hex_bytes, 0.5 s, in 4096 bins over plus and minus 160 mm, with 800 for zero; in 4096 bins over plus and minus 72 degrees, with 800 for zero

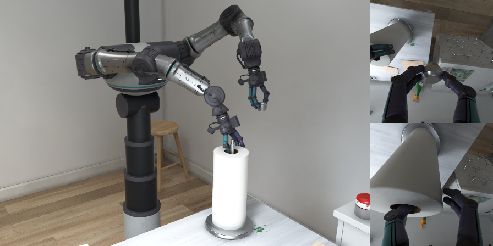R 149 439 1067, 36 88 -31, 58 5 81, 34, tips 0 -22 95, 8 22 96, -8 22 97. L 237 331 1193, 21 94 -27, 78 0 62, 24, tips 0 19 95, 8 -16 97, -8 -16 97. Camera 1422, 0 31 95, 100 0 0

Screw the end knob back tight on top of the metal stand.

7657E466E80080080095880080680D800800800800800800800800800800800800E42800800800800800800800800800
